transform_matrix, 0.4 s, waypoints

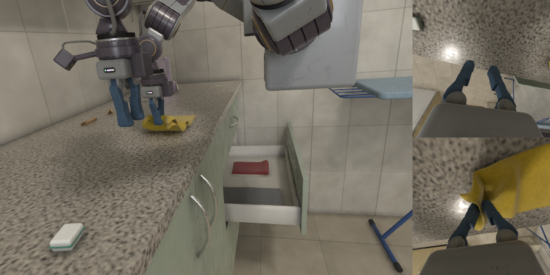R 353 30 940, 1 0 -100, 2 -100 0, 3. L 297 270 1015, 0 0 -100, 0 -100 0, 25. Base. Camera 72 664 1115, 23 -92 -33, -97 -21 -9
right matrix: 1.000 0.017 0.007 0.353 0.017 -1.000 0.002 0.030 0.007 -0.002 -1.000 0.940; gripper: 0.003
left matrix: 1.000 0.004 0.001 0.297 0.004 -1.000 0.001 0.270 0.001 -0.001 -1.000 1.015; gripper: 0.025
base: 0.000 0.000 0.000

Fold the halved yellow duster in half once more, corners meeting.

right matrix: 1.000 0.023 -0.009 0.355 0.024 -0.967 0.255 -0.051 -0.003 -0.255 -0.967 0.974; gripper: 0.000
left matrix: 1.000 0.004 0.001 0.297 0.004 -1.000 0.001 0.269 0.001 -0.001 -1.000 1.014
